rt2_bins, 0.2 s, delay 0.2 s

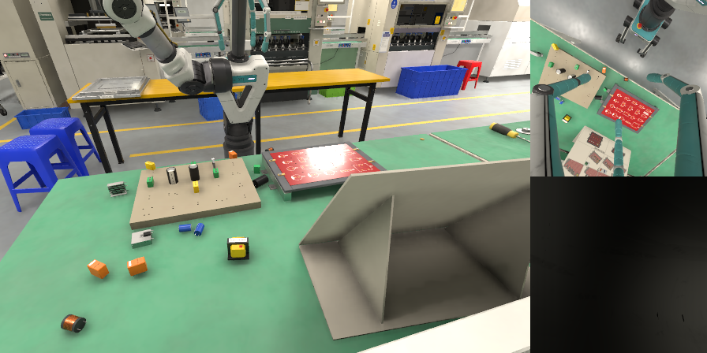R 459 -56 317, -1 0 -100, 1 100 0, 121, tips 0 -66 200, 58 34 200, -59 34 200. Base. Camera 1265 -255 398, -81 26 -53, 30 95 0

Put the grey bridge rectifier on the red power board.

0 147 107 98 128 129 126 127 128 134 128 123 125 128 133 125 128 128 128 128
